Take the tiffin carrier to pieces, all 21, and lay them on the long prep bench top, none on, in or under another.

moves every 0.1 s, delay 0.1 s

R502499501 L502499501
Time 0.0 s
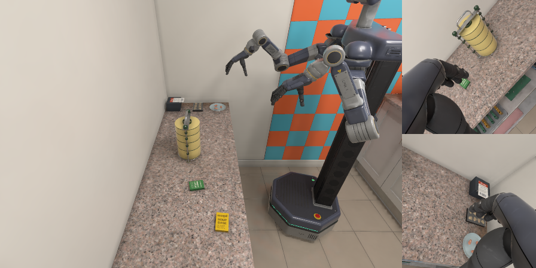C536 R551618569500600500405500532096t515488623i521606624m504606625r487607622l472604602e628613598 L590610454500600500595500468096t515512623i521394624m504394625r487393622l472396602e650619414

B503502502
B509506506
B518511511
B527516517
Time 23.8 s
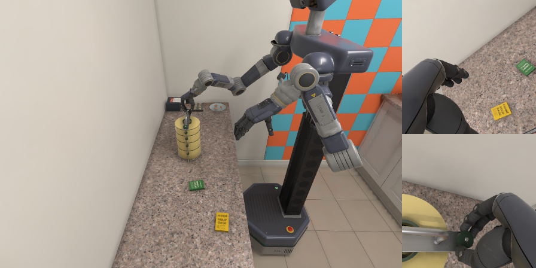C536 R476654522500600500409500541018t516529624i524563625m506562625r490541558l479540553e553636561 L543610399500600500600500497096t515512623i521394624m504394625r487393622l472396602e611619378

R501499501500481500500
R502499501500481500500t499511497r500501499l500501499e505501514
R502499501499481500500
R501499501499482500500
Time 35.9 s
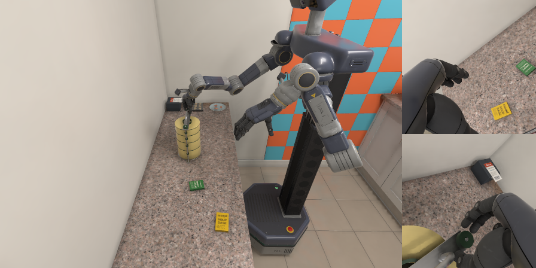C536 R477654522500600500455500589034t515522624i524571626m506571625r490541566l479539559e546628547 L543610399500600500600500497096t515512623i521394624m504394625r487393622l472396602e611619378

R501500501
Rt500504500i500494500m500495500
Rt500505500i500494500m500495500
Rt500506500i500494500m500495500
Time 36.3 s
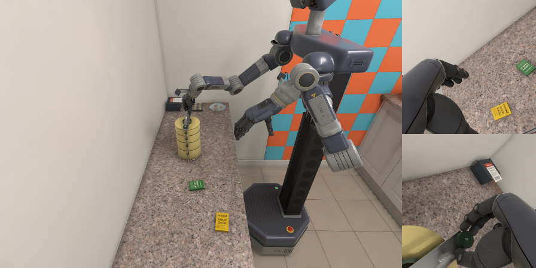C536 R477654522500600500455500589023t515527624i524563626m506565625r490541566l479539559e546628547 L543610399500600500600500497096t515512623i521394624m504394625r487393622l472396602e611619378

Ri500494500m500495500
Rt500499500i499499500m500495500
Rt500507498i499496498m500498499
Rt501514496i498493497m500496497r500500497l500500498
Rt502521494i498490497m500494497
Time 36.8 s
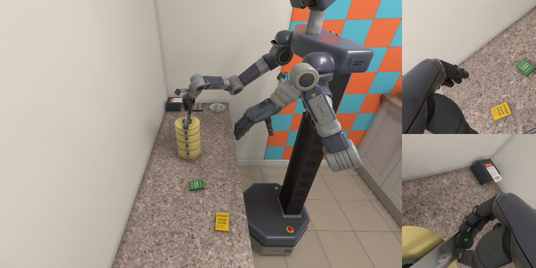C536 R477654522500600500455500589019t515528625i524561626m506562625r490541565l479539559e546628547 L543610399500600500600500497096t515512623i521394624m504394625r487393622l472396602e611619378

R501499501500495500500t502519494m499493497r500500497l500500497
R501499501500487500500r500500497
R501499501500483500500t501518495i498489497m499492497l501501498
R501499501499482500500m500492497r500500497l501501498
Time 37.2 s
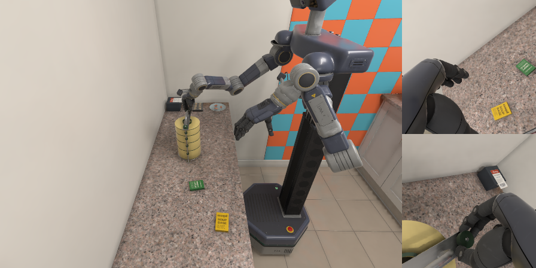C536 R477654522500600500441500581017t516529624i524561626m506562625r490541561l479540556e547630550 L543610399500600500600500497096t515512623i521394624m504394625r487393622l472396602e611619378

R501499501499481500500
R502500501500481500500r500501497l500500498
R502500501500481500500
R502499501500481500500t500518494m500493497r500501497l500500498e506505517
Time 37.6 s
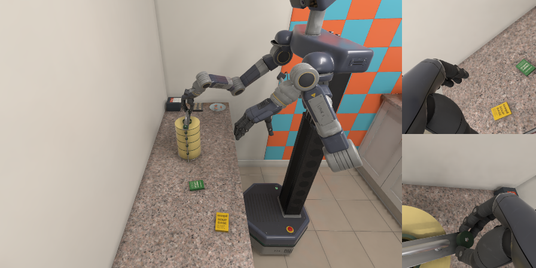C536 R476654522500600500422500563017t516529625i524561626m506562625r490541559l479540554e550633555 L543610399500600500600500497096t515512623i521394624m504394625r487393622l472396602e611619378

R502499502500481500500
R502500502499481500500
R501499502499481500500i499489496r499501499l500501499
R501499501500481500500
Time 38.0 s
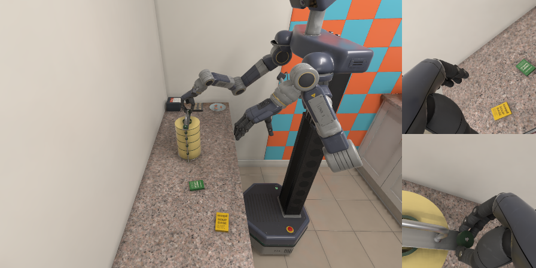C536 R477654522500600500407500538017t515529624i524561626m506562625r490542557l479540552e553636562 L543610399500600500600500497096t515512623i521394624m504394625r487393622l472396602e611619378

R502499501500482500500
R502499501500482500500
R502499502500481500500
R502499502499481500500
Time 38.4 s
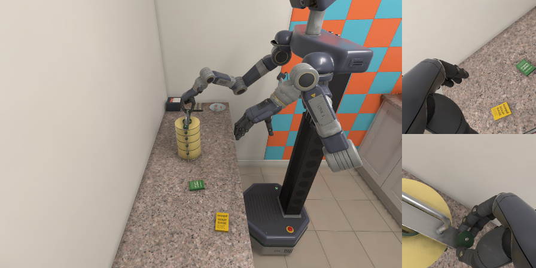C536 R477654522500600500400500510017t515530624i525561626m506562625r490542556l478541551e556637566 L543610399500600500600500497096t515512623i521394624m504394625r487393622l472396602e611619378

R502499502499481500500
R502499502500481500500e502497511
R501499502500482500500e500496511
R501499501500482500500
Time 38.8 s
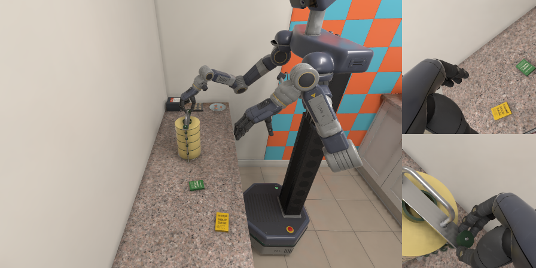C536 R476654522500600500403500477017t515530624i525561626m506562625r490542556l478541551e558637572 L543610399500600500600500497096t515512623i521394624m504394625r487393622l472396602e611619378

R501499501500481500500
R501499502499481500500
R501499502499481500500
R502499502500481500500
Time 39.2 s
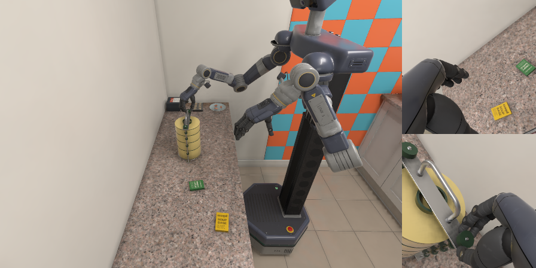C536 R476654522500600500414499449017t514530624i525561626m506563625r490542556l478541551e558636575 L543610399500600500600500497096t515512623i521394624m504394625r487393622l472396602e611619378

R501499502500482500500
R501499502500482500500
R501498502500486500500
Rt502516495m500491496r500501499l500501499
